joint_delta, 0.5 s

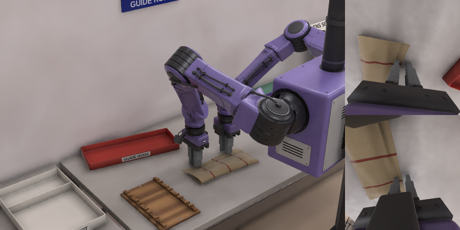R joints 98 17 53 95 -68 -64 9, 460 -55 819, 1 0 -100, 99 -14 1, 19. L joints 111 8 33 93 -49 -46 -25, 482 88 818, 0 0 -100, 99 -14 0, 19. Torso joints 782. Base. Camera -582 1209 1815, 64 -61 -46, -70 -72 -2

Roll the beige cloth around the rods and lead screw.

R509502496520496504514505 L512500494522492512511505 B500500500
